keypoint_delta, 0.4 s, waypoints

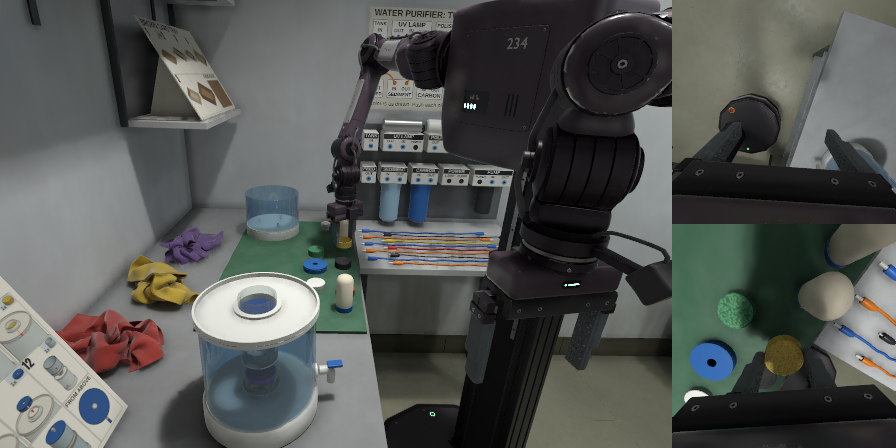R 42 489 1126, 0 100 0, 80 0 60, 50. L 210 273 321, 0 100 1, -98 0 -19, 110. Base. Camera 1322, 1 36 93, 100 -3 0

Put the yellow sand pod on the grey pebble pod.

R499476495508500506492500494 L499500500 B500500500
